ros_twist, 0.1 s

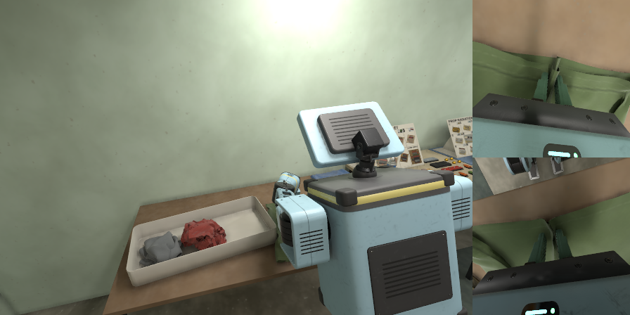R 293 0 16, 0 0 -100, -1 100 0, 21. L 673 19 17, 30 0 -95, 0 -100 0, 15. Base. Camera -498 501 906, 91 -13 -40, -18 -98 -9

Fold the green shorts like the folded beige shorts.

right_twist: {linear: {x: 0.000, y: 0.000, z: 0.000}, angular: {x: 0.00, y: 0.00, z: 0.00}}
right_gripper: {position: 0.017}
left_twist: {linear: {x: 0.000, y: 0.000, z: 0.000}, angular: {x: 0.00, y: 0.00, z: 0.00}}
left_gripper: {position: 0.012}
cmd_vel: {linear: {x: 0.000, y: 0.000}, angular: {z: 0.00}}
